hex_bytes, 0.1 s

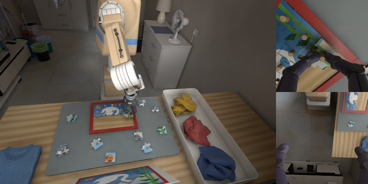R -390 190 858, 0 100 0, 19 0 -98, 126, tips 0 -74 146, 0 74 147. L 14 739 596, 0 100 0, 84 0 -54, 7, tips 0 12 145, 0 -11 146. Base. Camera 805, 7 68 73, 100 -10 0

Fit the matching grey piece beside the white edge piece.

800800800800800800000800800800800800800801800826800800800FFF800800800800800800800800800
